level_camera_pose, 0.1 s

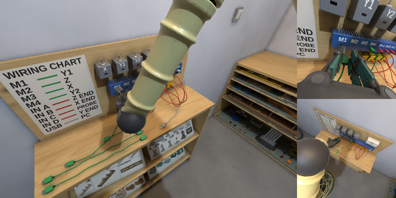R -106 386 478, -25 35 90, 96 -1 27, 19. Camera 1387, 0 64 77, 100 -1 0
R473596369475535590596499527019

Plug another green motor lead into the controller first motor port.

R472596372462533587592499540000
